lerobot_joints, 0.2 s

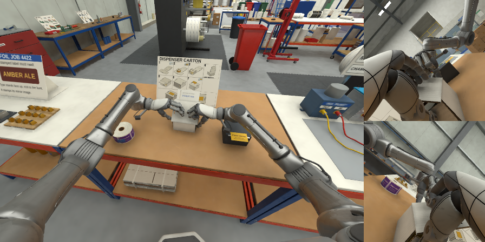R joints 29 39 -22 104 104 -45 -53, 645 -92 944, 25 66 -71, 18 69 70, 53, tips 7 -23 128, 23 45 69, 7 47 80, -11 43 71. L joints 53 20 -24 63 118 -78 -81, 677 -34 947, -8 -71 -70, 24 67 -71, 68, tips 11 -2 133, 24 -86 135, 7 -86 135, -7 -84 134. Torso joints 725. Base. Camera 139 -9 1428, 72 -7 -69, -9 -100 0
{"right_j1.pos": 28.6, "right_j2.pos": 39.0, "right_j3.pos": -21.8, "right_j4.pos": 103.6, "right_j5.pos": 103.5, "right_j6.pos": -45.4, "right_j7.pos": -53.0, "right_grip.pos": 51, "right_thumb_x.pos": 7.1, "right_thumb_y.pos": -22.9, "right_thumb_z.pos": 127.9, "right_index_x.pos": 22.6, "right_index_y.pos": 45.3, "right_index_z.pos": 68.9, "right_middle_x.pos": 6.7, "right_middle_y.pos": 46.9, "right_middle_z.pos": 79.9, "right_ring_x.pos": -10.7, "right_ring_y.pos": 43.4, "right_ring_z.pos": 71.1, "left_j1.pos": 52.9, "left_j2.pos": 19.9, "left_j3.pos": -24.1, "left_j4.pos": 62.7, "left_j5.pos": 117.7, "left_j6.pos": -78.2, "left_j7.pos": -80.6, "left_grip.pos": 65, "left_thumb_x.pos": 10.7, "left_thumb_y.pos": -2.1, "left_thumb_z.pos": 133.5, "left_index_x.pos": 24.4, "left_index_y.pos": -86.1, "left_index_z.pos": 135.5, "left_middle_x.pos": 6.7, "left_middle_y.pos": -85.7, "left_middle_z.pos": 134.9, "left_ring_x.pos": -6.5, "left_ring_y.pos": -83.8, "left_ring_z.pos": 133.7, "t1.pos": 724.7, "forward.pos": 0.0, "left.pos": 0.0, "turn_left.pos": 0.0}

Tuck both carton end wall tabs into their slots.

{"right_j1.pos": 27.8, "right_j2.pos": 39.2, "right_j3.pos": -20.7, "right_j4.pos": 103.8, "right_j5.pos": 104.6, "right_j6.pos": -45.9, "right_j7.pos": -54.3, "right_grip.pos": 50, "right_thumb_x.pos": 7.1, "right_thumb_y.pos": -21.8, "right_thumb_z.pos": 129.0, "right_index_x.pos": 22.6, "right_index_y.pos": 45.3, "right_index_z.pos": 68.8, "right_middle_x.pos": 6.9, "right_middle_y.pos": 47.1, "right_middle_z.pos": 80.7, "right_ring_x.pos": -10.7, "right_ring_y.pos": 43.4, "right_ring_z.pos": 70.5, "left_j1.pos": 52.9, "left_j2.pos": 19.9, "left_j3.pos": -24.1, "left_j4.pos": 62.7, "left_j5.pos": 117.6, "left_j6.pos": -78.2, "left_j7.pos": -80.5, "left_grip.pos": 64, "left_thumb_x.pos": 10.5, "left_thumb_y.pos": -2.7, "left_thumb_z.pos": 133.8, "left_index_x.pos": 24.4, "left_index_y.pos": -86.5, "left_index_z.pos": 135.6, "left_middle_x.pos": 6.3, "left_middle_y.pos": -85.1, "left_middle_z.pos": 135.6, "left_ring_x.pos": -6.5, "left_ring_y.pos": -83.4, "left_ring_z.pos": 133.5, "t1.pos": 724.7, "forward.pos": 0.0, "left.pos": 0.0, "turn_left.pos": 0.0}
